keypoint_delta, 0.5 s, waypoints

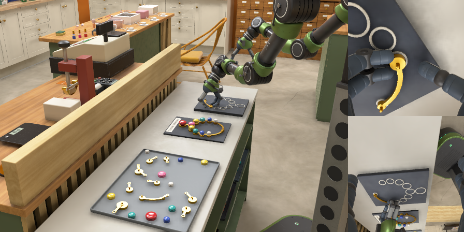R 391 615 2106, -8 97 -25, 95 0 -32, 126, tips 0 -75 146, 12 74 147, -12 74 147. L 184 766 1833, -5 100 -3, -86 -6 -50, 28, tips 0 23 130, 12 -22 131, -12 -22 131. Base. Camera 1608, 0 41 91, 100 0 0

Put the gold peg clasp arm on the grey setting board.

R500500500 L490463463514503510506498506t500499500i500502500m500500500 B500500500
